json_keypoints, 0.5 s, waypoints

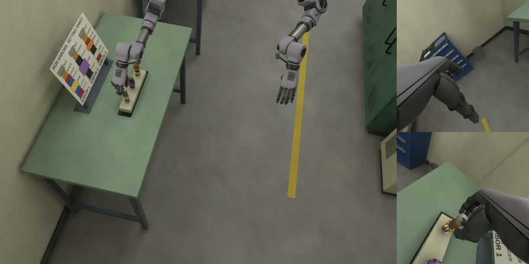R 497 -392 162, -1 -2 -100, 100 -4 -1, 38, tips 15 20 124, 23 73 125, 5 73 125, -11 40 66, -27 38 59. L 408 432 305, 0 0 -100, -100 0 0, 96, tips 15 12 123, 26 -105 124, 5 -106 125, -16 -106 122, -40 -102 103. Base. Camera 1511 223 1677, -49 -9 -87, -23 97 3
{"right": {"points": [498.5, -389.4, 281.9, 468.4, -390.5, 162.3, 526.0, -392.8, 161.7], "thumb": [14.5, 20.2, 123.9], "index": [22.8, 72.6, 125.0], "middle": [5.0, 73.1, 124.9], "ring": [-11.3, 40.0, 65.8], "little": [-27.1, 37.9, 59.3]}, "left": {"points": [407.7, 432.2, 424.9, 349.7, 432.1, 304.9, 465.7, 432.1, 304.9], "thumb": [15.0, 12.0, 123.1], "index": [25.9, -105.4, 124.4], "middle": [5.0, -106.2, 125.3], "ring": [-16.1, -106.3, 121.7], "little": [-39.7, -102.0, 103.2]}, "base": [0.0, 0.0, 0.000]}

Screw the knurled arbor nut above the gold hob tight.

{"right": {"points": [497.1, -391.7, 282.6, 485.3, -418.5, 162.7, 508.7, -366.1, 162.5], "thumb": [14.6, 20.1, 123.7], "index": [22.3, 71.9, 125.1], "ring": [-11.5, 39.9, 65.5], "little": [-27.2, 38.0, 58.6]}, "left": {"points": [407.8, 432.0, 425.0, 349.9, 432.0, 304.9, 465.9, 432.0, 305.0]}, "base": [-0.1, 0.1, 0.000]}
